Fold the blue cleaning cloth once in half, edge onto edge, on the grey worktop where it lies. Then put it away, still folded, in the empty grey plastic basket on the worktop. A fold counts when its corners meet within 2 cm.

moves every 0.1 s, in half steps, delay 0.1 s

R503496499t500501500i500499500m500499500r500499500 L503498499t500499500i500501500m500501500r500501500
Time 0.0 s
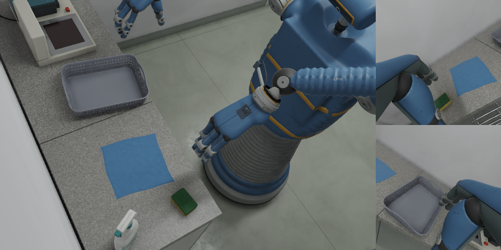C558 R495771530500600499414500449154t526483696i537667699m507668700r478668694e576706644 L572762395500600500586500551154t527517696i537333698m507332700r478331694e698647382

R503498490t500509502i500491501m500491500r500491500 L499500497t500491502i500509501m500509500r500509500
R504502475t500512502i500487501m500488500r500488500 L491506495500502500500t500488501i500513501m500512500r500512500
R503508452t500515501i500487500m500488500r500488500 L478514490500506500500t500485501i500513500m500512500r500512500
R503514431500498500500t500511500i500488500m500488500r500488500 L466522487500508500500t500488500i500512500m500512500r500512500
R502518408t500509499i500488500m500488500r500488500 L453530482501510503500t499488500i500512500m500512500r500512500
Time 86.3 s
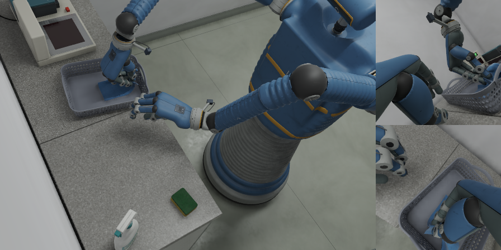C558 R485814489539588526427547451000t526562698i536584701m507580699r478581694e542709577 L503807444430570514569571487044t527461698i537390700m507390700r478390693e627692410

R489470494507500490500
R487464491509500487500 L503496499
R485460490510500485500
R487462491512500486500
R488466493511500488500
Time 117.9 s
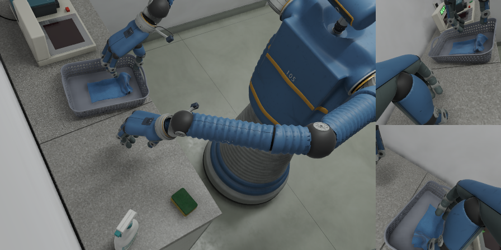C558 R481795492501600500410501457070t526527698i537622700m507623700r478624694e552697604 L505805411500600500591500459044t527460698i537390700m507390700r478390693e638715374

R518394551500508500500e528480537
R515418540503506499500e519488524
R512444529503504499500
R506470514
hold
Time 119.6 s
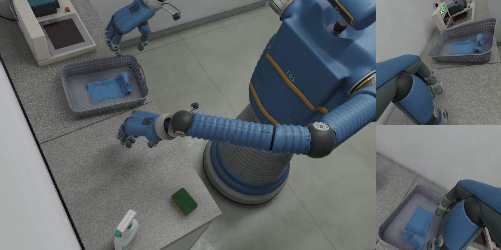C558 R484776501500600500407500462070t526527698i537623700m507623700r478624694e560692615 L505805411500600500591500459044t527460698i537390700m507390700r478390693e638716374

done
